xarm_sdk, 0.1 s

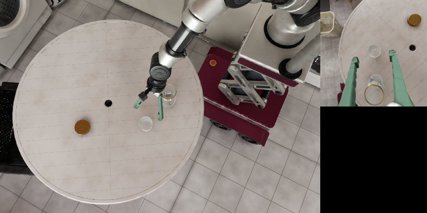R 384 547 897, 0 44 -90, 100 0 0, 96. Camera 221 745 1931, 12 -22 -97, -89 -46 -1
arm.set_servo_cartesian([384.1, 546.8, 897.2, -179.8, -26.0, 89.9])
arm.set_gripper_position(850)

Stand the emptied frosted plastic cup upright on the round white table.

finish()
